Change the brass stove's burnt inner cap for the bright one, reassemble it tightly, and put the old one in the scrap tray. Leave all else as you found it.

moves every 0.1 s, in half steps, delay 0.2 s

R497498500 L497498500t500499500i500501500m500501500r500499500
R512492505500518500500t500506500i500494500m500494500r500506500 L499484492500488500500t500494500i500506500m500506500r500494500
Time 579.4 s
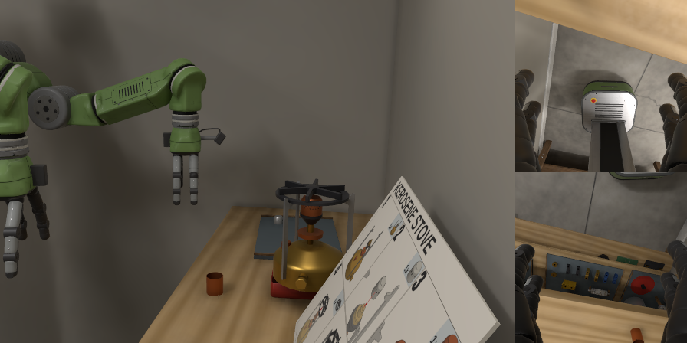C513 R407571421501600501487499599126t518426647i518574647m482574647r482426647e334534426 L457571513500600501514501401126t518574647i518426647m482426647r482574647e382525519

R531482513500546500500t500512500i500489500m500489500r500511500e535484499 L501460477500468500500t500488500i500512500m500512500r500488500e507490495
R547474516500568500500t500511500i500489500m500489500r500511500e548470499 L507434464500448500500t500489500i500512500m500512500r500488500e521470481
R552470519500578500500t500509499i500490499m500490499r500510499 L511416454500434500500t500491500i500511500m500511500r500489500
R555468519500582497500t500506500i500489500m500489500r500511500 L513408448500428500500t500494500i500511500m500511500r500489500
R555470519500582497500t500505500i500489500m500489500r500511500 L510408445500426500500t500495500i500511500m500511500r500489500
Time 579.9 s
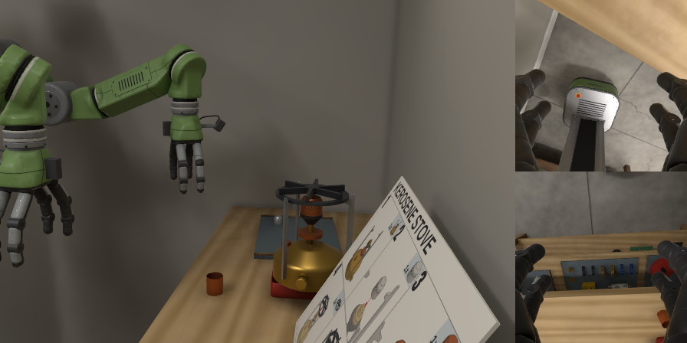C513 R414567423500600500523500597109t518438647i518562647m482562647r482438647e340531426 L459561507500600501541501409107t518562647i518439647m482439647r482561647e384522517

R552468519501582498500t500506500i500488500m500488500r500512500e550448503 L506418453500436500500t500495500i500511500m500511500r500489500e518466482
R551466520501582498500t500507500i500489500m500489500r500511500 L504434464500450500500t500493500i500511500m500511500r500489500
R553466522500582497500t500508500i500489500m500489500r500511500 L499458480500470503500t500492500i500511500m500511500r500489500
R555468521500582497500t500508500i500488500m500488500r500512500 L495482493499488502500t500491500i500512500m500512500r500488500
R557468520501582498500t500508500i500488500m500488500r500512500 L496496502t500491500i500505500m500505500r500495500
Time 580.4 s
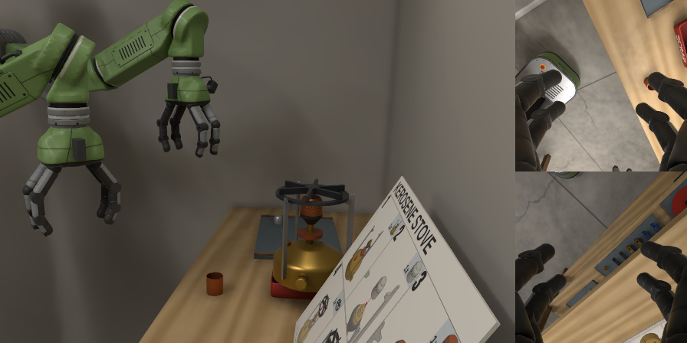C513 R431558429500600499588500548079t518449647i518544647m482544647r482456647e358522427 L462540495500600501584501446078t518551647i518456647m482456647r482544647e391506509

R557468520500582500500t500509500i500489500m500489500r500511500 Lt500491500i500505500m500505500r500495500
R557468520498582499500t500509500i500495500m500495500r500505500 Lt500492500i500504500m500504500r500496500
R554468520500582497500t500511500i500496500m500496500r500504500 Lt500500499i500502500m500502500r500498500
R550470519500576497500t500501500 L494496500500500500500t500492498i500515497m500515497r500485497
R542474518500566497500t500507499i500485497m500485497r500515497 Lt500497500i500501500m500501500r500499500
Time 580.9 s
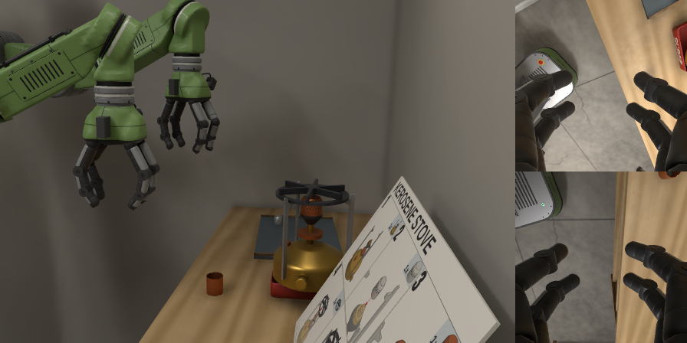C513 R445551433499600499598501481054t518461647i518532647m482532647r482468647e372516429 L463540495500600501585500447058t518539647i518464647m482464647r482536647e391506509

R526482512500546497500t500503500i500499500m500499500r500501500 Lt500495500
R510490506t500505500 Lt500499501i500494501m500494501r500506501
R499496502501504498500t500503500i500506501m500506501r500494501
hold
Re490476499
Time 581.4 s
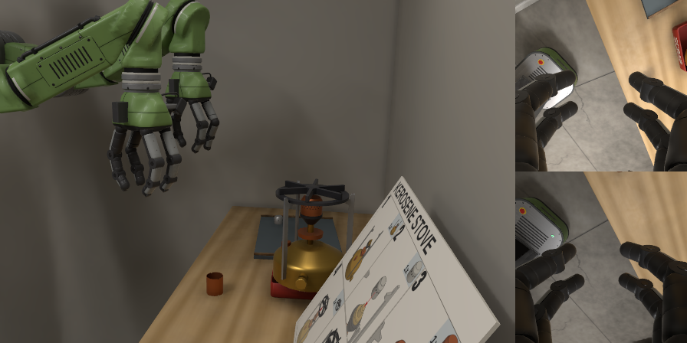C513 R453547436499600499582500443043t518469647i518528647m482528647r482472647e381512431 L463540495500600501585501447052t518534646i518466647m482467647r482534647e391506509

hold
Re492476501 L495498503
R496498502
hold
R493498502
hold
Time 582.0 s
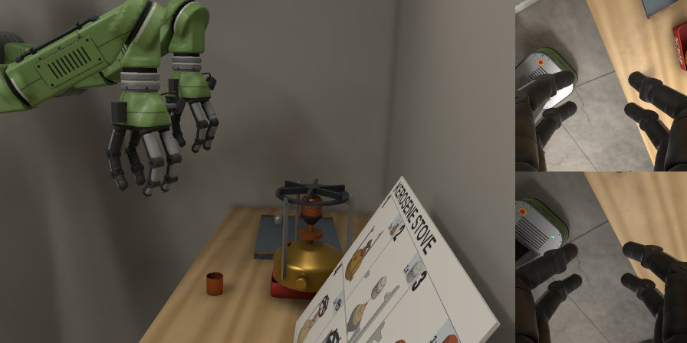C513 R453547436500600499582500443043t518470646i518529647m482529647r482471647e381512430 L462540495500600501585501447052t518534647i518466647m482466647r482534647e391506509

R496498502
hold
B502500499
B508499496
B516498492
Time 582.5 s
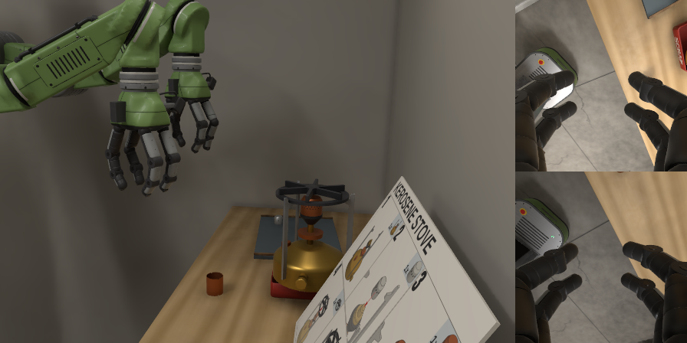C513 R453547436500600499582500443043t518470646i518529647m482529647r482471647e381512430 L462540495500600501585501447052t518534647i518466647m482466647r482534647e391506509

B524497488
B531497484
B538496481
B543495478
B546495476
